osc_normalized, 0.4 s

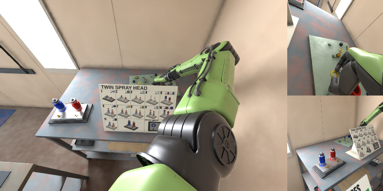R 372 -592 899, 0 1 -100, 100 6 0, 7, tips 18 31 107, 18 61 108, 6 45 64, -10 42 57. Base. Head -52 50. Camera 97 -61 1521, 40 -51 -77, -79 -61 0

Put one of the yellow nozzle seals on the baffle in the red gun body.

[0.005, 0.001, 0.256, -0.006, 0.005, -0.004, 1.00, 0.000, 0.000, 0.000, 0.000, 0.000, 0.000, 0.000, 0.000, 0.000, 0.000, 0.000, 0.000, 0.000, 0.000, 0.000, 0.000, 0.000]
